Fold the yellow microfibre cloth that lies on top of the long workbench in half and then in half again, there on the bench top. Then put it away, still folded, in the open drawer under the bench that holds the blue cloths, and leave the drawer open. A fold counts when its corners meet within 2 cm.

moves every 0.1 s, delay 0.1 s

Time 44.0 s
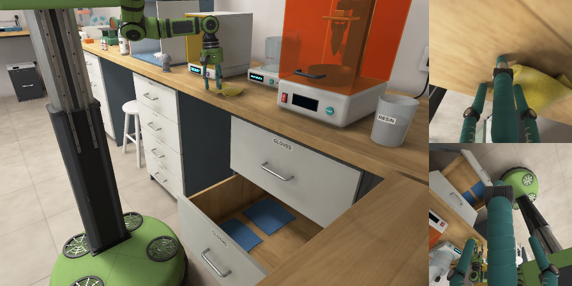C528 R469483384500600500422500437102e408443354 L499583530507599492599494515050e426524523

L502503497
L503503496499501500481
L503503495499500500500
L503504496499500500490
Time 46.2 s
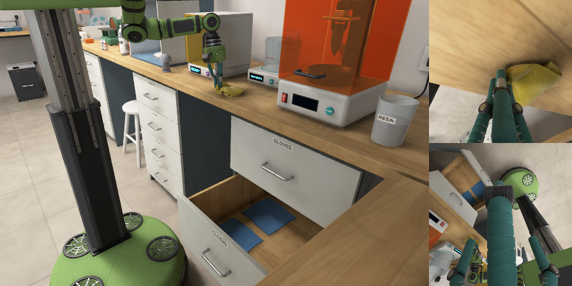C528 R469483384500600500422500437102e408443354 L503579525512598484598490516008e427526522

L515473480494500496500
L516478479495500496500
L515483481496500497500
L511489486
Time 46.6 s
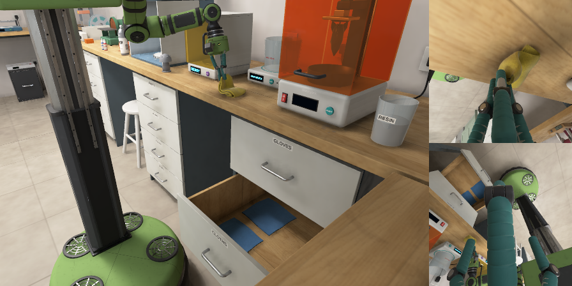C528 R469483384500600500422500437102e408443354 L507571519517596478598486517007e429526522

hold
hold
hold
hold
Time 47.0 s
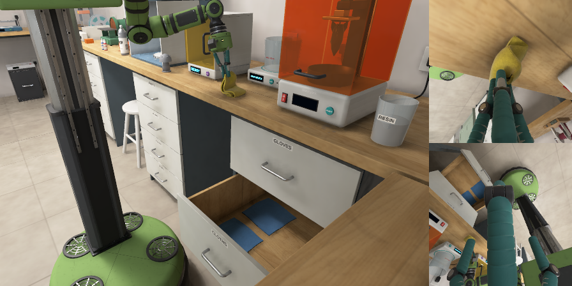C528 R469483384500600500422500437102e408443354 L510568516519595476597485517007e431527522

hold
L503494497501500501500
L506487494503500502500
L509480490505500503500
L511477488506500504500e523491516
